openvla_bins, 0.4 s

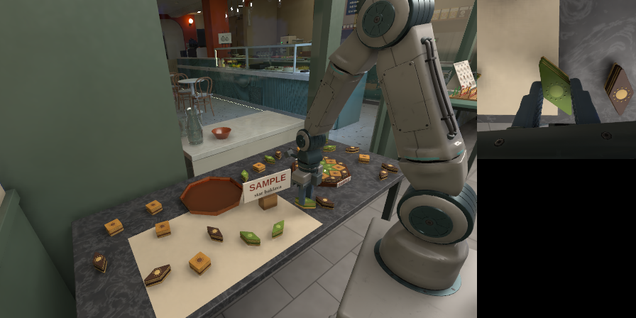R 233 138 808, 5 90 44, 76 -33 57, 30. Base. Camera 1415, -6 -90 -44

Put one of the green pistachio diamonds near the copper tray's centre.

93 77 101 129 131 130 60 128 128 128
